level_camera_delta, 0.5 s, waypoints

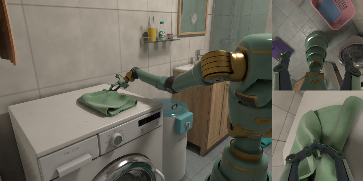R -152 309 986, -82 48 -30, 16 70 70, 0, tips 0 -6 95, 0 1 93. L 415 182 324, 0 100 0, -100 0 7, 83, tips 0 50 96, 0 -49 97. Camera 1204, -1 30 95, 100 3 0

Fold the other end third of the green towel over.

R501486510508502499535t500483502i500522503 L500500500500500500500
